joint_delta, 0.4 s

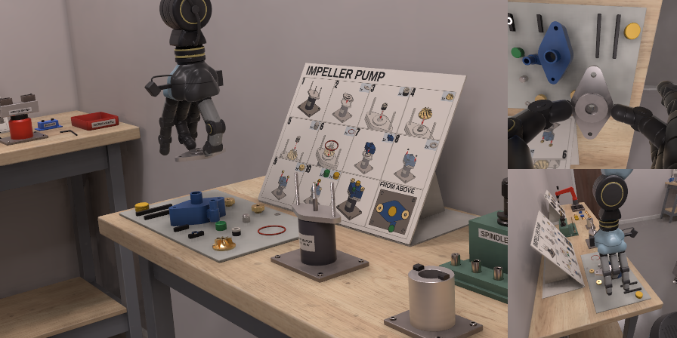R joints 10 40 7 121 -14 19 -97, 602 -46 972, 0 0 -100, -26 97 0, 48, tips 0 -37 161, 30 95 176, 0 34 162, -30 96 176. Torso joints 679. Base. Camera 226 -1652 1334, 28 93 -24, 95 -31 -8

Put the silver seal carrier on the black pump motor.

R540490486479549531551485t500507497i500500500m500489496r500500500 B500500500
